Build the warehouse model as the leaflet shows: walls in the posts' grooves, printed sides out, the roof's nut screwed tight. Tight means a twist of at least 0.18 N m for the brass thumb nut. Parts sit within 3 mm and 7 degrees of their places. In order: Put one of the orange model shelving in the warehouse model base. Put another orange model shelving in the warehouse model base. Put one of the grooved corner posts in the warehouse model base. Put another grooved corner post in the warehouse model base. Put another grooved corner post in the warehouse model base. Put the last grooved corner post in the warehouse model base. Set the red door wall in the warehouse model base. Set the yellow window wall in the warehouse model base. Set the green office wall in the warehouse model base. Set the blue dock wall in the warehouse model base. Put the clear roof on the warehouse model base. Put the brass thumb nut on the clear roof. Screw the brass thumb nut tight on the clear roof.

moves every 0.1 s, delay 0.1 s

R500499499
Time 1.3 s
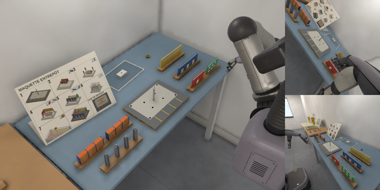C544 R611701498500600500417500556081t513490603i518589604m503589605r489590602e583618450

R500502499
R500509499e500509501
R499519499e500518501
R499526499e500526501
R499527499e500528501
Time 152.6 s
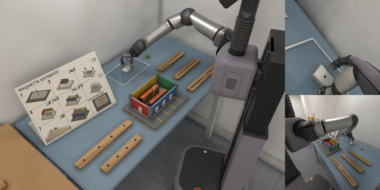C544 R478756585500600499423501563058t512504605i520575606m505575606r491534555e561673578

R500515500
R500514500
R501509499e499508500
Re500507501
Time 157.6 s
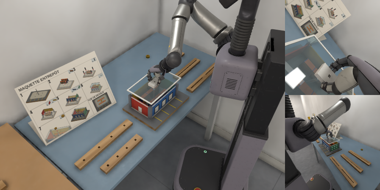C544 R516729516500600500425500566031t513515605i520559606m505559605r491535547e556649563

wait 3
R500499500
R499500500500501501500
R499500501
R499500500
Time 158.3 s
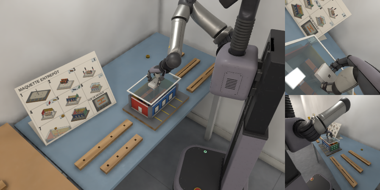C544 R516729516500600500425500566031t513515605i520559606m505559605r491535547e555649563

R499500500
R499501500
R500502500
R500502500
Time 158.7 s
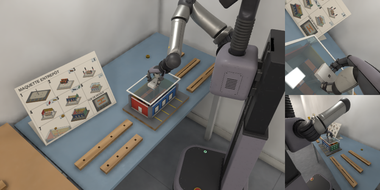C544 R515730516500600500425500566031t513515605i520559606m505559605r491535547e555649563

R500502499
R500503499
R500504498
R501505499
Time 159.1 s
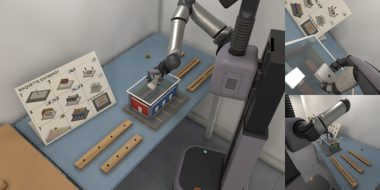C544 R515731516500600500425500566031t513515605i520559606m505559605r491535547e555650562

R500505499
R500505499
R500505499
R500505499
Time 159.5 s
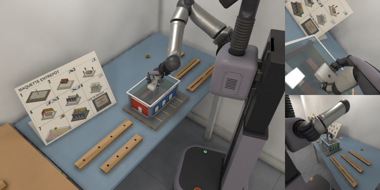C544 R515733516500600500425500566031t513515605i520559606m505559605r491535547e554651562

R500504499
R500503499
R501503499
R501503499
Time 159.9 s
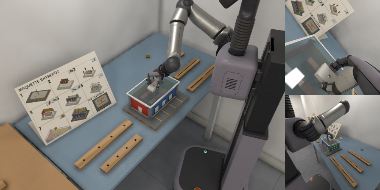C544 R515735516500600500425500566031t512515604i520559606m505559605r491535547e553652561

R501503499
R501502499
R501502499
R501502499
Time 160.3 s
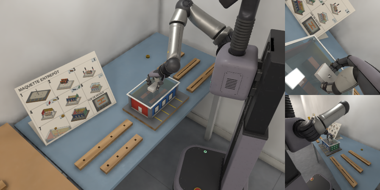C544 R515736516500600500425500566031t512515604i520559606m505559605r491535547e552653561

R501502499
R500502499
Rt503515497r500501500
R500500500
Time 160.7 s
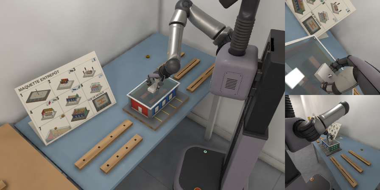C544 R515737516500600500425500566031t513515605i520559606m505559605r491536547e552653561

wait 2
Rt501512498i499493498m500495499
R501498499t500504500i500498500m500498500
Rt500499500i500501500m500501500
R500497499t500498500i500502500m500502500
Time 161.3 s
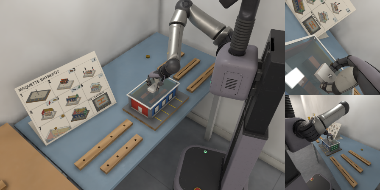C544 R515737516500600500425500566032t513515605i520559606m505560605r491536547e552653561

R500495499t500497500i500503500m500503500
R500491500t500496500i500504500m500504500
R500483501t500490500i500513500m500512500r500499504
R500475506500498500500t500493500e516489512
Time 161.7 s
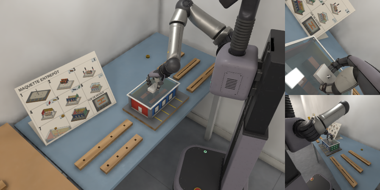C544 R515736516500600500425500566039t513511605i520563606m505563605r491536547e553652561

R498473522500493500500r500499504e531489529
R497478540500487500500i500502499r500499504e546495543
R497491555500483500500r500499504e556504551
R497503562500481500500r500499503e560514550
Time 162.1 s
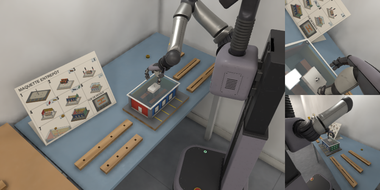C544 R514728522500600500421500561056t513505605i520574606m505573605r491535552e561649569

R498512563500480500500t500501500e561521545
R498516564500479500500e562527539
R498517563501479500500e559530532
R498517563501479500500e555528524
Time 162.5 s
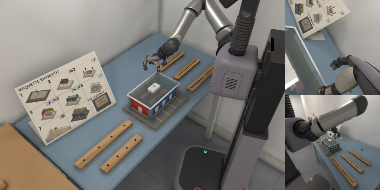C544 R514730543500600499409500542056t513505605i520574605m505574605r492534555e581654584

R497517563501480500500
R495517563500480500500
R496517563500480500500
R497517563500479500500
